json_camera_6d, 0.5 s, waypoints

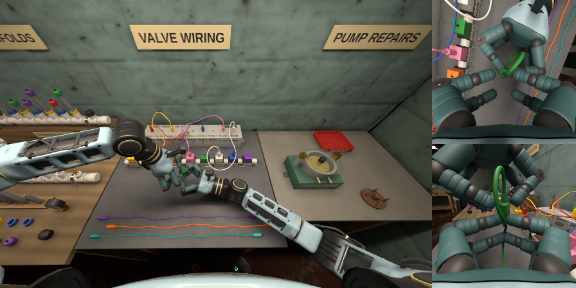R -139 115 523, -97 -24 4, 21 -74 64, 3, tips 19 -9 106, 19 10 106, -19 5 111, -19 -5 110. L -134 108 506, 30 56 77, 23 74 -63, 22, tips 18 19 109, 19 -19 109, -19 -19 109, -19 19 109. Base. Head 0 49. Camera 590, 0 -66 -75
{"right": {"position": [-0.139, 0.115, 0.523], "rotation": [0.130, -0.630, -0.766, 0.209, -0.738, 0.642], "gripper": 0.003, "thumb": [0.019, -0.009, 0.106], "index": [0.019, 0.010, 0.106], "middle": [-0.019, 0.005, 0.111], "ring": [-0.019, -0.005, 0.110]}, "left": {"position": [-0.134, 0.108, 0.506], "rotation": [0.924, -0.370, -0.095, 0.234, 0.744, -0.626], "gripper": 0.022, "thumb": [0.018, 0.019, 0.109], "index": [0.019, -0.019, 0.109], "middle": [-0.019, -0.019, 0.109], "ring": [-0.019, 0.019, 0.109]}, "base": [0.000, 0.000, 0.000], "head": [-0.001, 0.850]}

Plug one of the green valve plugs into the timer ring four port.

{"right": {"position": [-0.138, 0.115, 0.523], "rotation": [0.127, -0.629, -0.767, 0.210, -0.739, 0.641], "gripper": 0.000, "thumb": [0.019, 0.005, 0.094], "index": [0.019, -0.011, 0.084], "middle": [-0.019, -0.020, 0.078], "ring": [-0.019, 0.020, 0.078]}, "left": {"position": [-0.137, 0.110, 0.508], "rotation": [0.942, -0.332, 0.056, 0.302, 0.759, -0.577], "gripper": 0.022, "thumb": [0.019, 0.020, 0.109], "index": [0.019, -0.019, 0.109], "middle": [-0.019, -0.019, 0.109], "ring": [-0.019, 0.019, 0.109]}, "base": [0.000, -0.001, 0.001], "head": [-0.014, 0.852]}
